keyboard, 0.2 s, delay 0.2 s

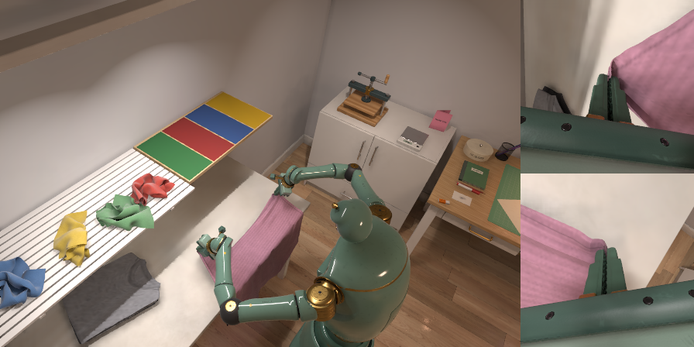R 199 1439 1311, -32 92 23, -12 -28 95, 3. L -164 1441 945, -52 76 38, 67 64 -37, 2. Base. Camera 2302, 5 70 71, 100 -8 0

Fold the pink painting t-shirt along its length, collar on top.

R> a15 f1 w12 i1 j1 x1 L> a24 f2 w19 i2 j2 x1
